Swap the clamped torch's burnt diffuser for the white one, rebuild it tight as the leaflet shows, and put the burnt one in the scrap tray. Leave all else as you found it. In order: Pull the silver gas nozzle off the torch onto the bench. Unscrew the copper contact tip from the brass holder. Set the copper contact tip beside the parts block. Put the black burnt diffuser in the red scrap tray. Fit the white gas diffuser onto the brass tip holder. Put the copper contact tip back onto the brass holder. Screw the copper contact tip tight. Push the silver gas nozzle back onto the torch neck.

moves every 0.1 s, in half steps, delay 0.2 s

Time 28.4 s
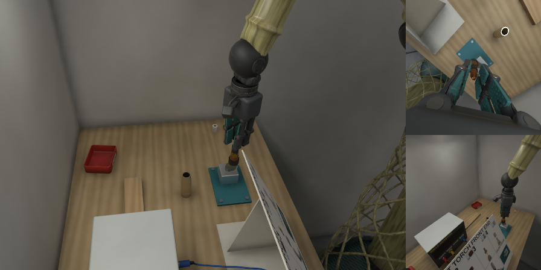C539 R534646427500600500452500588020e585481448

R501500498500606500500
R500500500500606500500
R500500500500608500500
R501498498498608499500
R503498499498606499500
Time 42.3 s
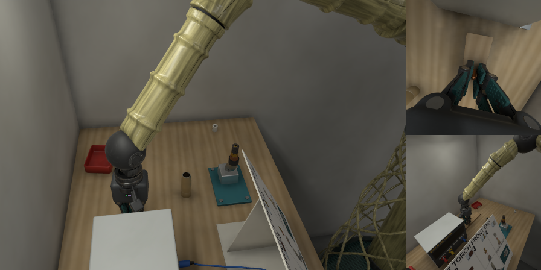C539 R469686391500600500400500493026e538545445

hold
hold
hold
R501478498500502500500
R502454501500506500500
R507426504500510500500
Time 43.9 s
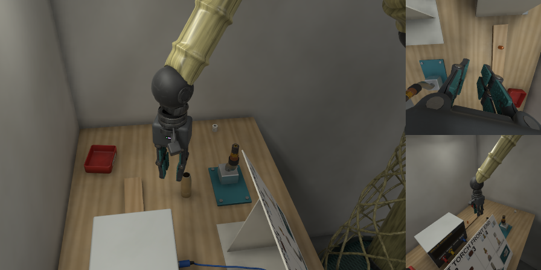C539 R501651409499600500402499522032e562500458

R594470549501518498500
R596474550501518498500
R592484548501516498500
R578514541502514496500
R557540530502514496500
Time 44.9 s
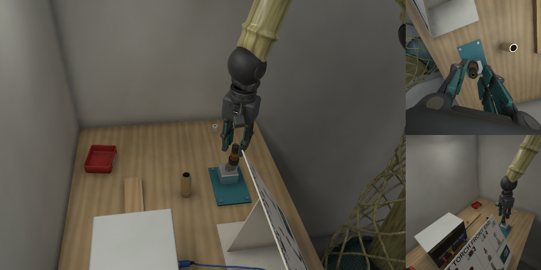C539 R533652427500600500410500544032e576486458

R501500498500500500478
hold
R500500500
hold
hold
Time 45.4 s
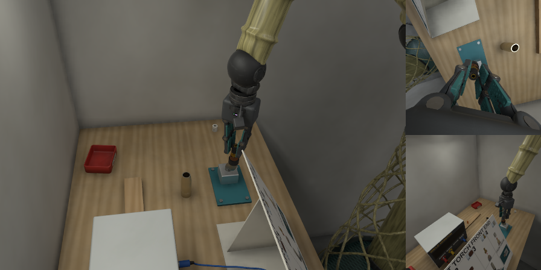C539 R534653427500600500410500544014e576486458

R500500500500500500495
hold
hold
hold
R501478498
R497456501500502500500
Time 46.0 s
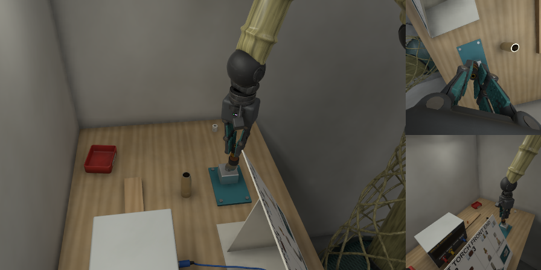C539 R533653427500600500410500544014e576486458

R474444507500512500500
R445448514500522500500
R417476520501528498500
R402508523500530500500e459534510
R396526526500532500500e444546502
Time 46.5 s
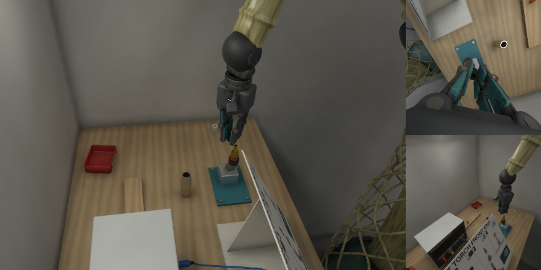C539 R523641430500600500417500556014e579483464

R397532527501534503500e443550497
R401532525501534503500e446552492
R401534525499532502500
R399534524499532502500
R398534526501534503500
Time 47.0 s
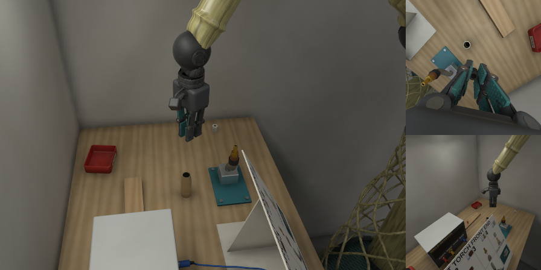C539 R498649436501600500436501577014e564497464

R400534527501532503500
R401534525501532503500
R401534525499532502500
R399534524499534502500
R400534527501534503500
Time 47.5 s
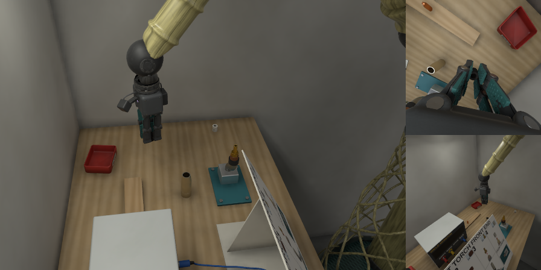C539 R470658442501600500462500593014e550516462

R401534525501532503500
R405532522499530502500
R414530522499528502500
R434524517501522503500
R457514509501514503500
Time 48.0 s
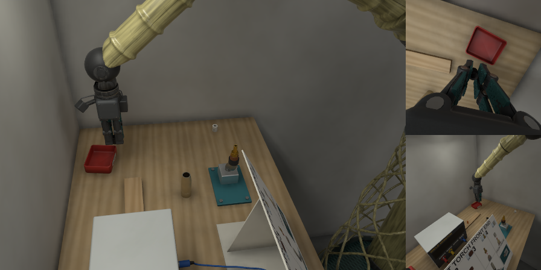C539 R443667449501600500492500600014e538540460

R481504501501508503500
hold
R503498499499500502500
hold
R500502500
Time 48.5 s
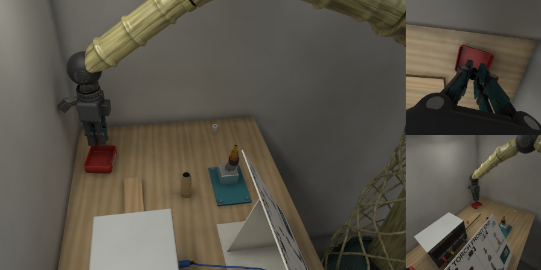C539 R435670451500600500501500600014e535547459

R498512499
R498528499
R498548499
R500562500
R500560500
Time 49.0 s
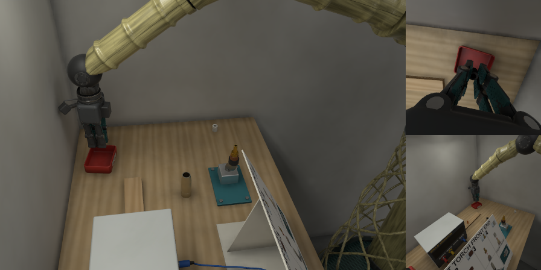C539 R434675451500600500501500600014e534552459

R501546498
R501530498
R503518499
hold
R501500498
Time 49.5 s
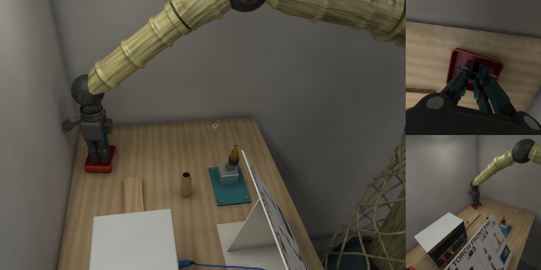C539 R434688451500600500501500600014e532560459

hold
hold
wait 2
R503498499500500500512
hold
hold
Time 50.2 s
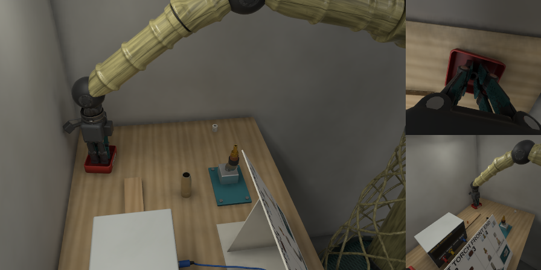C539 R434689451500600500501500600016e532560458

R500498500
hold
hold
hold
R503480499500502500500
R504458500500506500503
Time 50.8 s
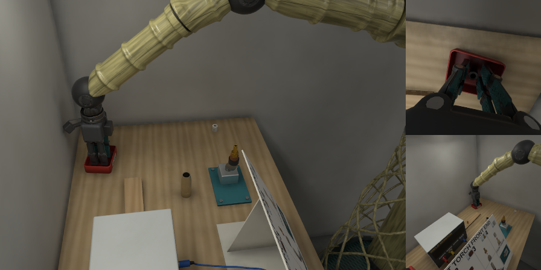C539 R434689451500600500501500600026e532561459

R517436507500512500500
R537430515500516500505
R562444528500518500500
R586468538501518498508
R596488546501520498500
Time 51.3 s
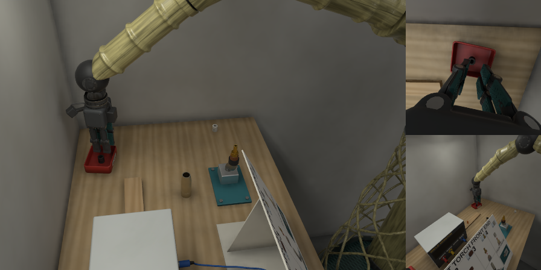C539 R441675455499600500513501599031e537542460

R596498546501520498504
R597502547501520498500
R597504544501520498500
R597504544501518498503
R598504545501518498506
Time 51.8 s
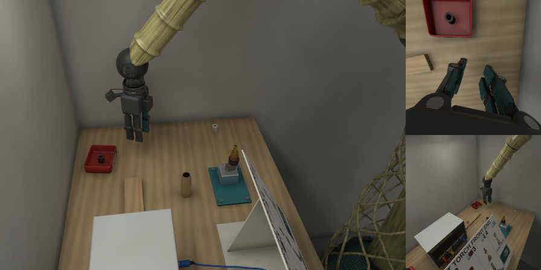C539 R467674467499600500531500595038e545523466

R597504544501520498500
R597504544501520498500
R596504546501520498500
R596504546500520500500
R595506543500518500500
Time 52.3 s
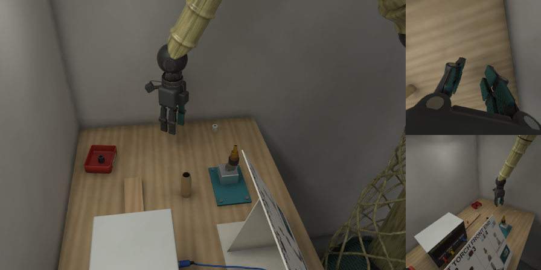C539 R493675480500600500548500588044e552512472

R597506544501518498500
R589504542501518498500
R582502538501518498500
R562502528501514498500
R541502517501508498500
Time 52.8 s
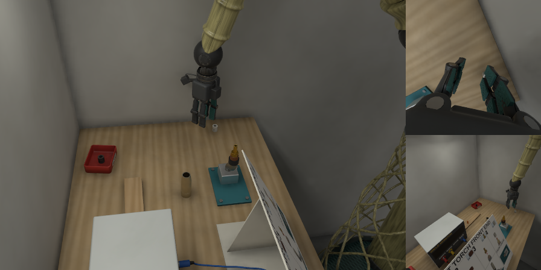C539 R518676492499600500563500578044e557505482

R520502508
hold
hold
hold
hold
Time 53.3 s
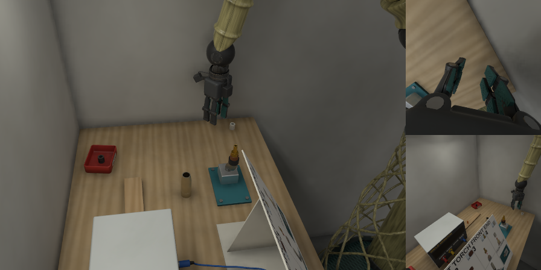C539 R523677495500600500565500576044e558504484

R520498504
R544498512
R568498517
R581498522
R570500517
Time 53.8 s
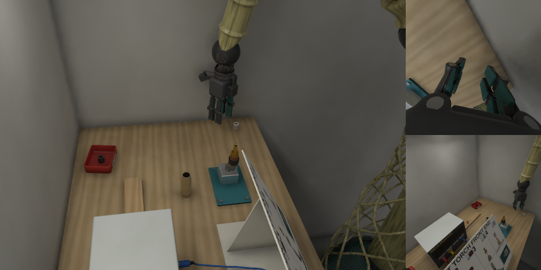C539 R534677498500600501565500576044e560502487

R548500512
R522500505
hold
hold
R503514499500500500494
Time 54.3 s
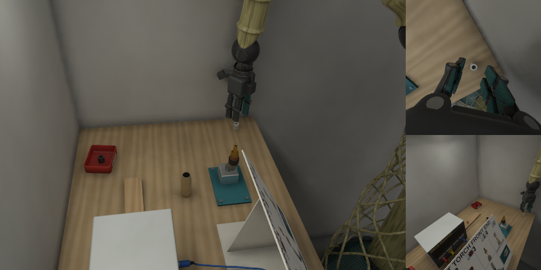C539 R543677500500600500565500576044e563500493

R503530499500500500492
R500544500
R500552500
R503544499
R503528499
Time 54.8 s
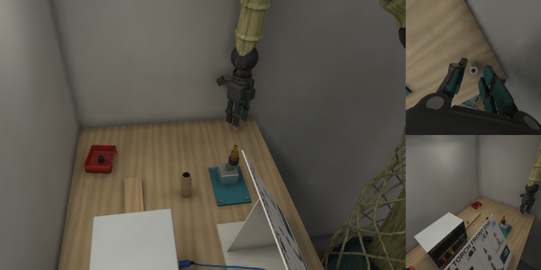C539 R543686500500600501565499576036e557508495

R501512498
hold
hold
R502498501500500500474
hold
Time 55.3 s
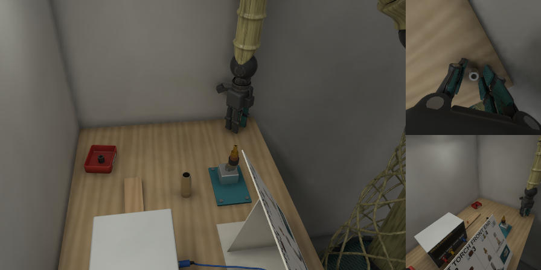C539 R543690500500600501565499576036e554512496

hold
hold
hold
hold
R501500498500500500495
hold
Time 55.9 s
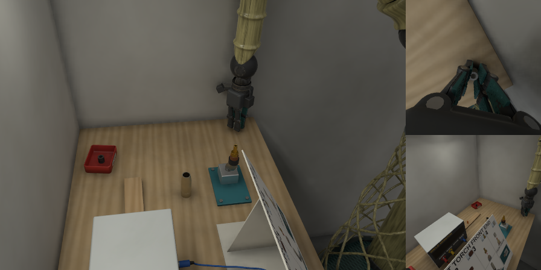C539 R543690500500600500565499576014e554512496

hold
hold
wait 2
R499480497500498500500
R498462490500494500500
R497446467500484500500
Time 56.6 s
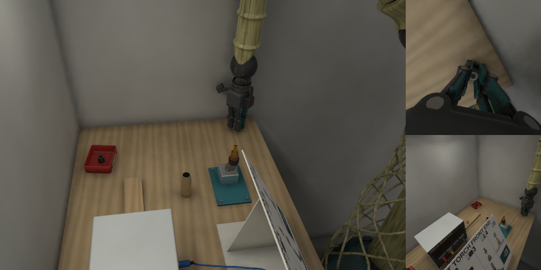C539 R543687500500600500564500576014e555511496

R495440441500474500500
R491438423500468500500
R489440417500466500500
R488442415500466500500
R488442415498466499500
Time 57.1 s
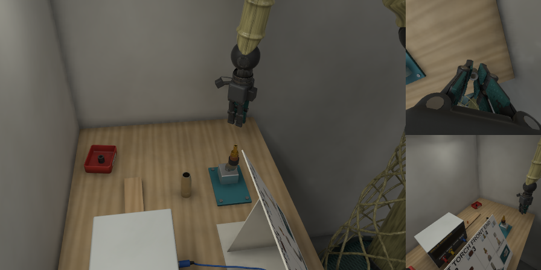C539 R541671482500600500542500591014e564497480

R488444415498466499500
R488444415500466500500
R488444415500466500500
R487444412498466499500
R489444413498466499500
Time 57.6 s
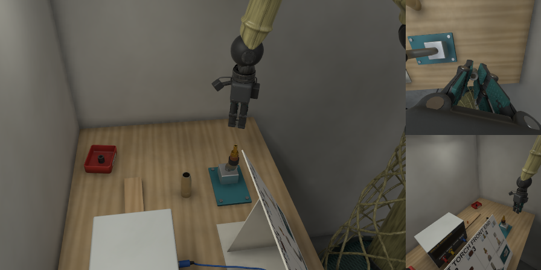C539 R538657461500600501514499599014e577485463

R488446415500466500500
R487448412500466500500
R488454410498466499500
R488472415498470499500
R488496428498472499500
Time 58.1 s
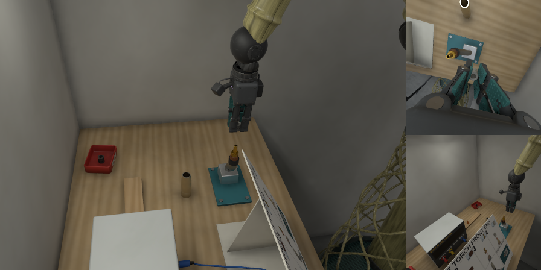C539 R535643437500600501482499598014e588478453

R492518455498482499500
R497528485497492501500
R500526500499496502500
R501518503
R503510499
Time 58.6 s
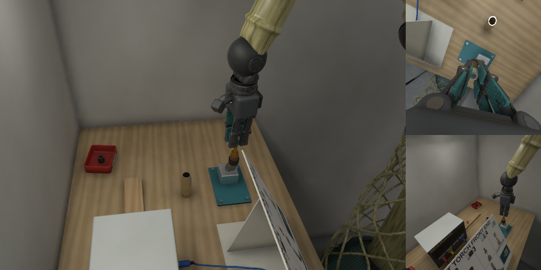C539 R533647427500600500467500594014e584482448

hold
hold
hold
R504506502
R505506503
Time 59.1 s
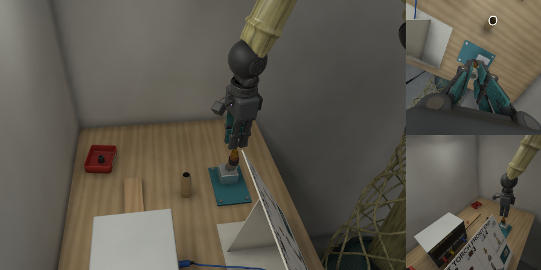C539 R533647427500600500467500594014e584482448

hold
hold
hold
hold
R502508501
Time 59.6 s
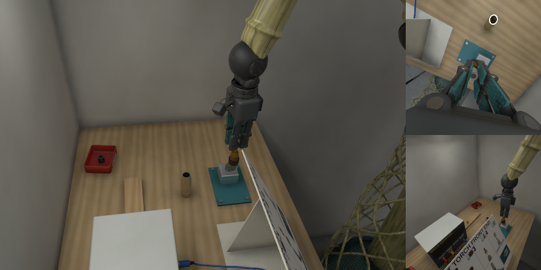C539 R534648427500600500467500594014e584482448

R500518500
R500522500
R498520499
hold
hold
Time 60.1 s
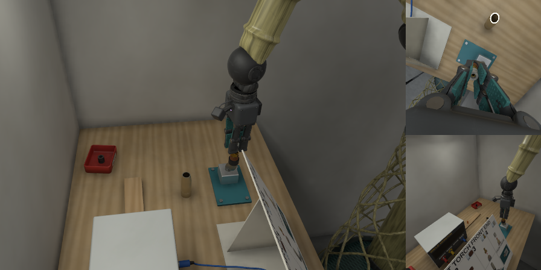C539 R534652427500600500467500594014e581485447

hold
R501500498500500500518
hold
R500500500
hold
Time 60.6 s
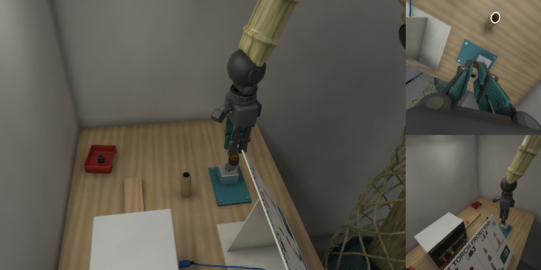C539 R534653427500600500467500594032e580485446

hold
hold
R500480500500496500500
R496462498500490500500
R476456485500478500503
R450464471500470500505
